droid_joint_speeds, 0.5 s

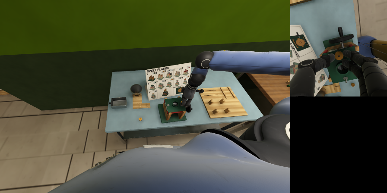R joints 73 71 -93 134 -80 -18 -7, 471 -389 181, 0 0 -100, -92 38 -1, 21, tips 0 -22 176, 15 21 178, -15 21 178. Torso joints 919. Base. Camera 124 -23 887, 53 -11 -84, -20 -98 0

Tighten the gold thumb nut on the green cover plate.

[0.01, -0.02, -0.02, 0.00, -0.01, -0.01, -1.76, 0.87, 0.000, 0.000, 0.000, 0.000, 0.000, 0.000, 0.000, 0.000, 0.000, 0.001, 0.000, 0.000, 0.000]
